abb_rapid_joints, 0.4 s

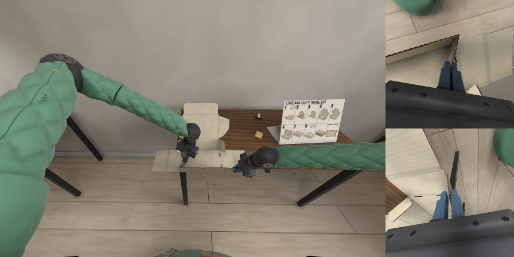R joints 90 69 -124 135 -126 41 -10, 523 -238 54, 24 38 -89, -97 7 -23, 8. L joints 101 23 -126 118 -90 68 -118, 574 42 68, -10 19 -98, 48 87 11, 2. Torso joints 729. Base. Head 0 41. Camera 147 -4 695, 75 0 -67, 0 -100 0
T_ROB_R: MoveAbsJ [89.8,68.7,-124.0,135.5,-126.1,41.3,-10.4], vmax, fine, tool0;
T_ROB_R: g_MoveTo 8.1;
T_ROB_L: MoveAbsJ [100.6,22.9,-126.1,117.7,-89.8,67.6,-117.8], vmax, fine, tool0;
T_ROB_L: g_MoveTo 2.0;
Set_torso [728.6];
Set_base [0.0,0.0,0.0];
Set_head [0.0,41.3];

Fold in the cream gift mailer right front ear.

T_ROB_R: MoveAbsJ [89.9,68.6,-124.0,135.5,-126.0,41.3,-10.4], vmax, fine, tool0;
T_ROB_R: g_MoveTo 9.1;
T_ROB_L: MoveAbsJ [101.4,17.6,-127.5,118.2,-92.2,71.0,-128.1], vmax, fine, tool0;
T_ROB_L: g_MoveTo 0.0;
